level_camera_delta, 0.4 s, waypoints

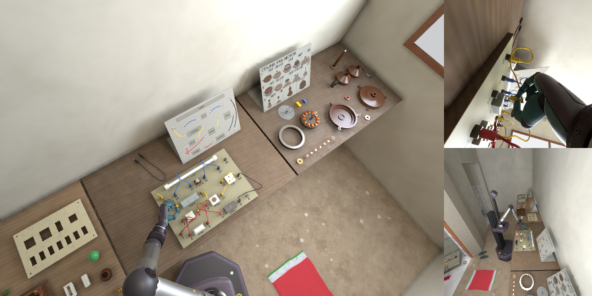R -110 1245 222, 75 40 52, -53 -10 84, 1, tips 17 34 107, 19 54 109, 7 45 63, -10 43 56, -22 42 50. Base. Camera 1323, 8 91 40, 100 -9 0

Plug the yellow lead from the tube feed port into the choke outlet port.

R502505501500500500499t501507496i502490494m500500500r500500500l500500500 B500500500
